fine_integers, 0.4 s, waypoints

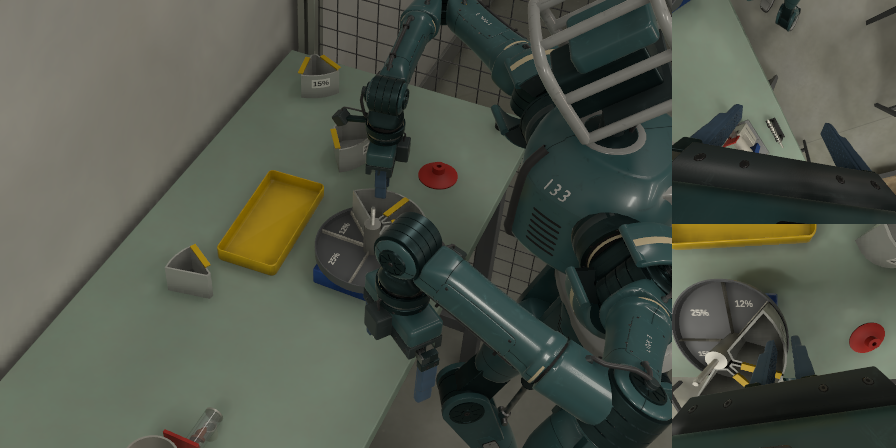R 309 -263 120, 0 0 -100, -35 -94 0, 21. L 401 299 346, 0 -1 -100, -33 94 -1, 110. Base. Camera 610 1084 1390, -11 -70 -71, -99 15 1
30872,-26337,11958,-30904,5583,39,2146,40106,29854,34639,5311,-30961,141,11000,0,0,0

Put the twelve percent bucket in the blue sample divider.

30846,-26287,15185,-30917,5565,55,2146,40107,29856,34641,5311,-30961,142,11000,-3,2,0
